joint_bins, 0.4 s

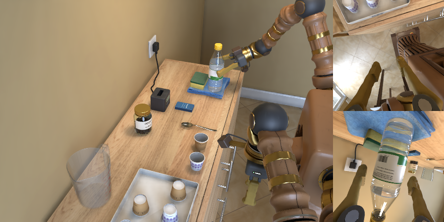R joints 157 18 -42 118 95 -63 37, 472 -414 126, 83 39 -40, -42 91 2, 100. L joints 139 66 86 130 132 108 -111, 260 270 193, 0 0 -100, 0 -100 0, 39. Torso joints 210. Camera 297 794 789, 25 -76 -60, -95 -32 0

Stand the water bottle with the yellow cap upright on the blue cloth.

135 127 118 132 120 123 130 255 128 128 128 128 128 128 128 101 128
